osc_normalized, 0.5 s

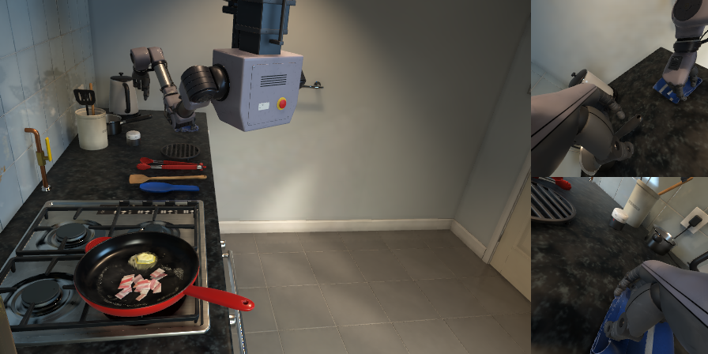R 636 -97 13, -7 -2 -100, 23 97 -4, 28, tips 15 16 125, 23 74 125, 5 44 71, -11 40 63, -27 38 57. L 638 126 210, 0 0 -100, -89 45 0, 25, tips 15 -19 124, 23 -74 126, 5 -43 74, -11 -40 66, -27 -38 59. Base. Camera -1028 930 695, 64 -64 -43, -67 -74 10

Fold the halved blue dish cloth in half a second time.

[0.000, 0.000, 0.000, 0.000, 0.000, 0.000, -0.11, 0.000, -0.035, -0.006, 0.000, 0.000, 0.000, 0.000, 0.000, 0.000, 0.000, 0.000, 0.000, 0.000, 0.000, 0.000, 0.000, 0.000, 0.000, 0.000, 0.000, 0.000, 0.47, 0.000, 0.000, 0.000, 0.000, 0.000, 0.000, 0.000, 0.000, 0.000, 0.000, 0.000, 0.000, 0.000, 0.000, 0.000, 0.000, 0.000, 0.000]
